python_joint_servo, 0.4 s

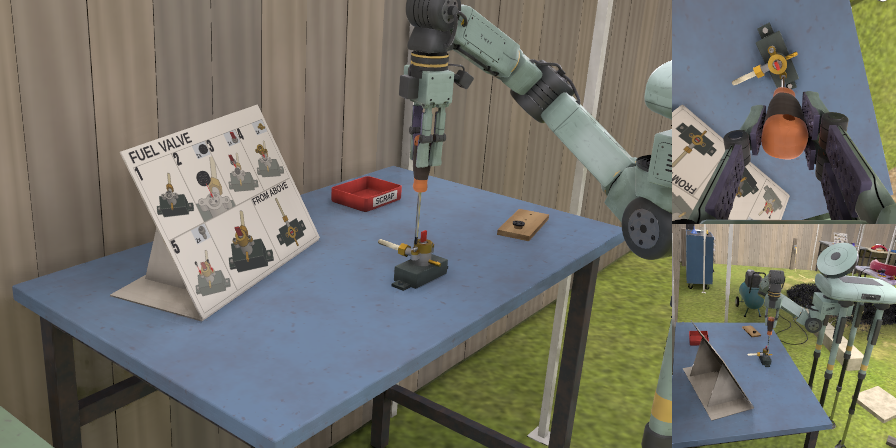R joints 14 115 -60 94 -60 115 -160, 553 271 247, 0 0 -100, -96 29 0, 32. Torso joints 584. Base. Camera -384 1311 631, 70 -63 -35, -66 -75 3
arm.servo_j([0.247, 2.010, -1.041, 1.636, -1.043, 2.012, -2.785])
arm.gripper.move(0.032)
torso.move(0.584)
base.move(0.000, 0.000, 0.000)

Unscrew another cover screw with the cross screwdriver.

arm.servo_j([0.297, 2.073, -1.039, 1.643, -0.976, 1.989, -2.511])
arm.gripper.move(0.000)
